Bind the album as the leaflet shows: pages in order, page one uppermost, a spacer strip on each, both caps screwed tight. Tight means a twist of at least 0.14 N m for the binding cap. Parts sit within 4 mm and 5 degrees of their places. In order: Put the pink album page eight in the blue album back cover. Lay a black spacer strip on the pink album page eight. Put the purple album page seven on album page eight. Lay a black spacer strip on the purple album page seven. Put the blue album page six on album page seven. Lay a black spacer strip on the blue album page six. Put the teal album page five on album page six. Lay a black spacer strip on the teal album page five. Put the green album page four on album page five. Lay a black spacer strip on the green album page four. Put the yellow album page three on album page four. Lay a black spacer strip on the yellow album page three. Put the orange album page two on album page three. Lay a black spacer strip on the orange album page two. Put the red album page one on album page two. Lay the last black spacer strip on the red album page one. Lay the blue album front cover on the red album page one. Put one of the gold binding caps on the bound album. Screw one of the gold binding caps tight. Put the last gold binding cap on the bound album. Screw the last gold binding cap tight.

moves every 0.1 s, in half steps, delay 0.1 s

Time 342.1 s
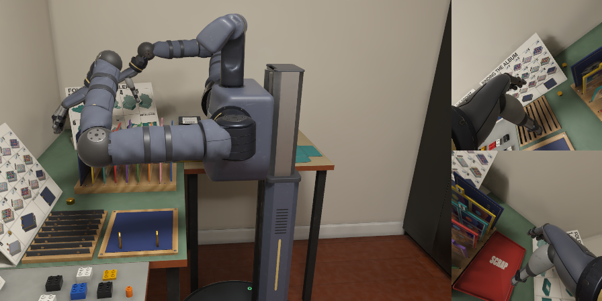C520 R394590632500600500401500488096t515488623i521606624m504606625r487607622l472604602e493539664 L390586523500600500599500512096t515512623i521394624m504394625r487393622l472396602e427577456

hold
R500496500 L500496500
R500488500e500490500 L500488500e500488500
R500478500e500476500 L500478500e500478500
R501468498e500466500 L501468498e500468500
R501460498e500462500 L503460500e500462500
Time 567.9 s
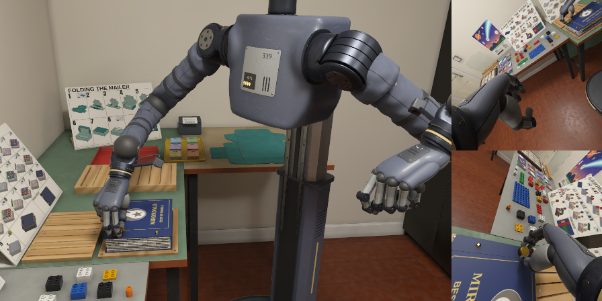C520 R430640470500600500471500404017t514531624i525563625m506562625r490542556l478542551e441582573 L571582394500600500598500522022t516479607i517427608m506456574r490460566l479461560e636571452

R501500498500588500500t503515495m500493497
R502500497500598500500i498492498
R502498497502604501500
R502500497503608500500t503517495e579554402
R502500497503600500500
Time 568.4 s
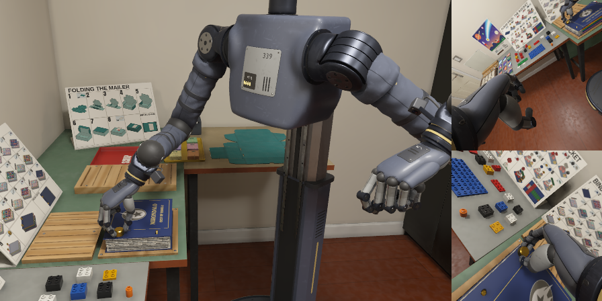C520 R430640470500600499409500459017t515530624i524563625m506562625r490543556l478542551e462600561 L572581394500600500598500522022t516479607i517427608m506456574r490460566l479461560e636571452

R502498497502562501500
hold
Rt503515495
R500498500501500498500
Rt503510497i498495498m500496498
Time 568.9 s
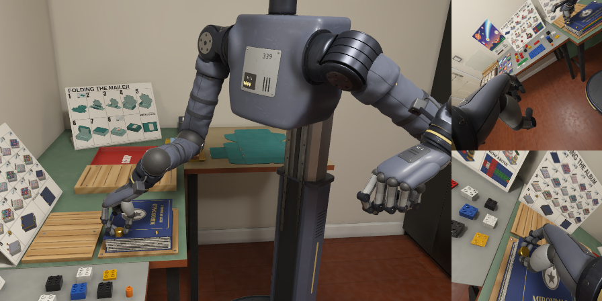C520 R430640470499600500400499506017t514531624i524563625m506562625r490543556l478542551e472604547 L571582394500600500598500521022t516479607i517427608m506456574r490460566l479461560e636571452

Rt502507498i499496499m500497499
R501500498500498500500t500503500i500499500m500499500
R500500500500494500500t500499500i500501500m500501500
R500498500500492500500t500498500i500502500m500502500
R500500500501486498500t500497500i500503500m500503500
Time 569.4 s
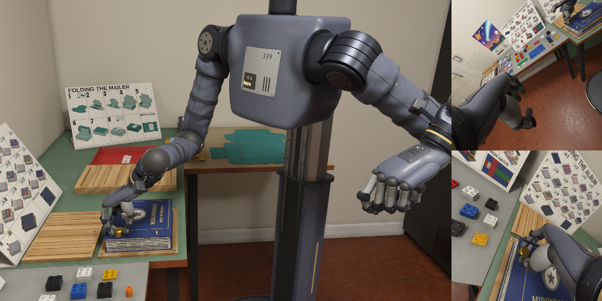C520 R430640470500600500400500504019t514529624i524564626m506563625r490543556l478542551e471604547 L572582394500600500598500521022t516479607i517427608m506456574r490460566l479461560e636571452

R502500501501462498500t500497500i500504500m500504500
R502500501500432500500t500494500i500507500m500509500r500498504l500498504e453476570
R500500503500408500500r500499504l500499503
R498500503500394500500t501496500m500504500r500498507l501498505
R499500502498392499500i499501500l500500503e407426578
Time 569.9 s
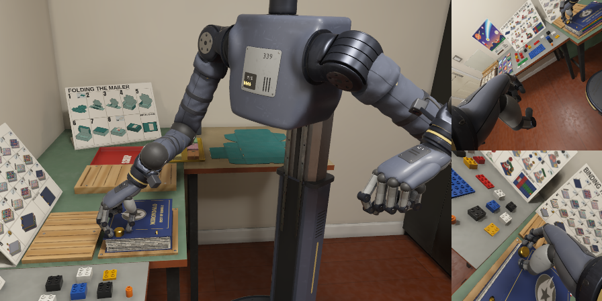C520 R431640469499600501410500457034t514523624i524572626m506572625r490541559l478540554e462599560 L572582394500600500598500522022t516479607i517427608m506456574r490460566l479461560e636571452

R500500500498398499500r500500504l500500503
R499500502500410497500r500500502l500500502
R499498502500422497500r500500502
R497498500497430498500l500500501
R497500500498438499500r500500501l500500501
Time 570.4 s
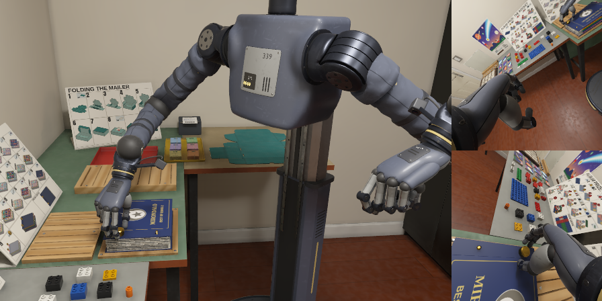C520 R431640470499600501478501402037t515521624i523573626m506573625r490540565l478540558e439580572 L571582394500600500598500522022t516479607i517427608m506456574r490460566l479461560e636571452

R497500500498442499500
R498500499500444497500l501499501
R497498498501444498500
R498500499500440500500
R500500500498432499500
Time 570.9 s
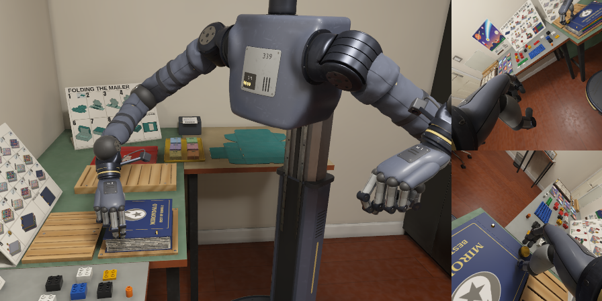C520 R430640470500600500533501406037t515521624i523573626m506573625r490540566l479539559e430572567 L571582394500600500598500522022t516479607i517427608m506456574r490460566l479461560e636571452

R500500500500426500500
R500498497500418500500
R500500497501410498500
R500500497500400500500
R500500497500394500500
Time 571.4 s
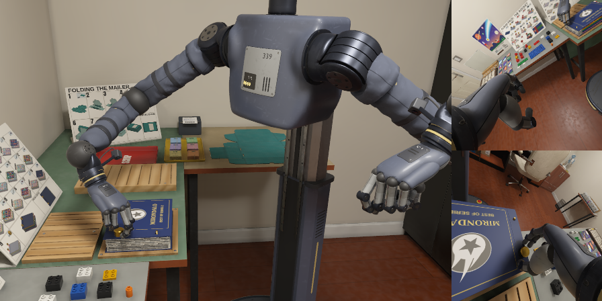C520 R430640469500600500588500453037t515521624i523573626m506573625r490540566l479539559e426572551 L571582394500600500598500522022t516479607i517427608m506456574r490460566l479461560e636571452

R500500500502390501500
R500500500502396501500
R500498500502434501500
hold
R498502503502496501500
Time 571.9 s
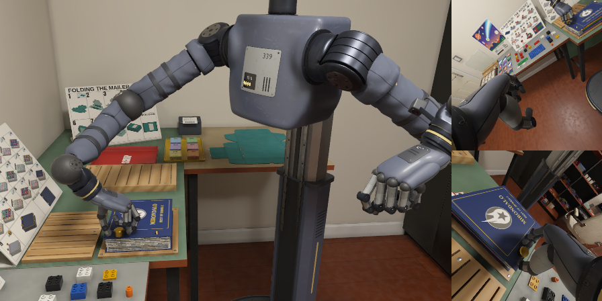C520 R430640469501600499592499539037t515521624i523573626m506573625r490540566l479539559e426569528 L572582393500600500598500522022t516479607i517427608m506456574r490460566l479461560e636571452

hold
hold
R500500497502504501500t500504500i500495500m500496500
R501500498502506501500t500511500i500489500m500489500
R500500500499506502500t500506499i500497499m500498499
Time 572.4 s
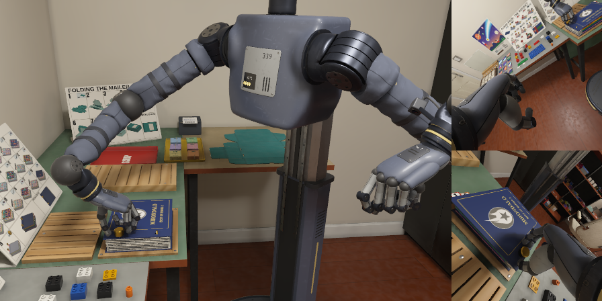C520 R430640469501600500592499539035t515522624i523572626m506572625r490540566l479539559e427569527 L571582394500600500598500522022t516479607i517427608m506456574r490460566l479461560e636571452

R499500502499506502500t500502500i500497500m500498500
R499500502500510500500t500501500i500498500m500499500
R502500501500518500500t501509498i500493499m500493499r500500499l500500499
R502500501500540500500t501516495i499490497m500491497r500500497l500500497e494502535
R499500502500566500500t501516495m500492497l501500497
